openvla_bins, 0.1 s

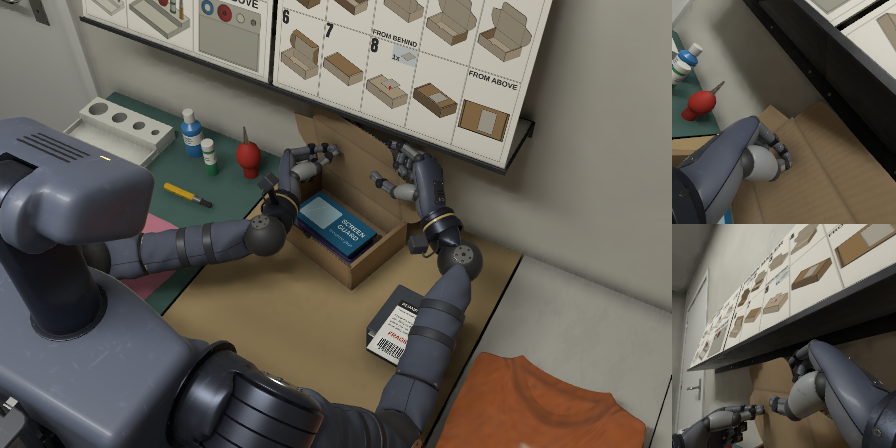R 78 -107 1277, -73 -36 58, 29 -93 -21, 22, tips 15 21 125, 15 72 125, 6 43 74, -10 40 66, -21 39 59. L -8 -135 1385, 86 -40 31, 51 65 -57, 0, tips 13 -44 124, 17 -52 125, 7 -45 63, -10 -43 56, -22 -42 51. Base. Camera 1135, -2 -65 -76

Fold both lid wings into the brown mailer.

130 125 128 128 128 128 52 128 128 128 128 130 128 128 128 128 128 128 128 128 128 128 128 129 128 128 128 128 0 128 128 128 128 128 128 128 128 128 128 128 128 128 128 128 128 128 128
